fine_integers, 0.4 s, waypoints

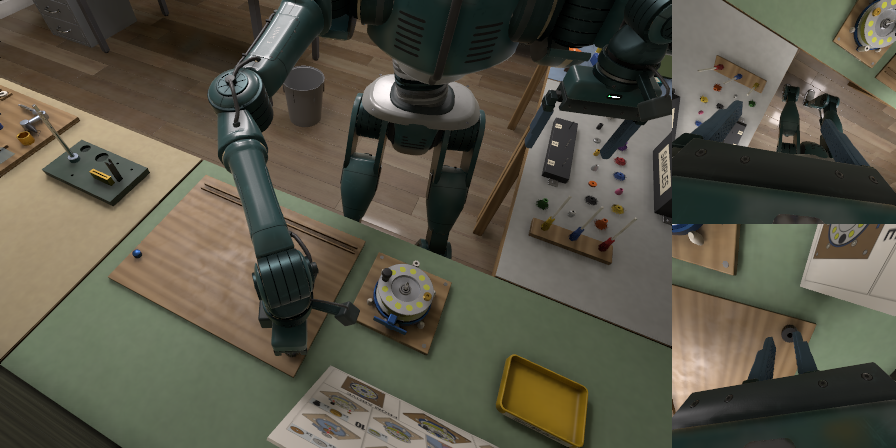R 605 -167 66, -1 0 -100, 97 24 -1, 26. L 279 221 277, 0 0 -100, 0 -100 0, 110. Base. Camera 802 -73 681, -58 -10 -81, -19 98 2
60500,-16717,6566,-19358,-24640,49,2557,27871,22135,27650,-31411,-11,-17,11000,0,0,0

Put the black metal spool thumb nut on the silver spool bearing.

61293,-17664,5625,-19150,-24884,29,2557,27871,22171,27634,-31414,-8,-12,11000,-17,1,0
